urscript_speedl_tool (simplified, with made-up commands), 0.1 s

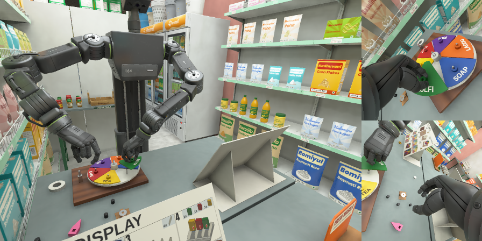R -285 310 508, 0 100 0, 100 0 2, 31, tips 12 17 105, 20 61 106, 5 61 106, -8 34 56, -18 33 50. L -200 428 714, 1 100 1, 94 -2 33, 8, tips 12 -28 104, 20 -45 105, 5 -52 105, -9 -36 48, -18 -35 44. Base. Camera 540, 1 32 95, 100 -3 0

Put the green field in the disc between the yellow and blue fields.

right: speedl(in_tool([0.000, 0.000, 0.000, 0.00, 0.00, 0.00]), a=5)
right: rq_move(155)
right: set_thumb([0.000, 0.000, 0.000])
right: set_index([0.000, 0.000, 0.000])
right: set_middle([0.000, 0.000, 0.000])
right: set_ring([0.000, 0.000, 0.000])
right: set_little([0.000, 0.000, 0.000])
left: speedl(in_tool([-0.004, -0.039, 0.068, 0.02, 0.09, 0.30]), a=5)
left: rq_move(255)
left: set_thumb([0.000, 0.000, 0.000])
left: set_index([0.000, 0.000, 0.000])
left: set_middle([0.000, 0.000, 0.000])
left: set_ring([0.000, 0.000, 0.000])
left: set_little([0.000, 0.000, 0.000])
set_base([0.000, 0.000, 0.00])
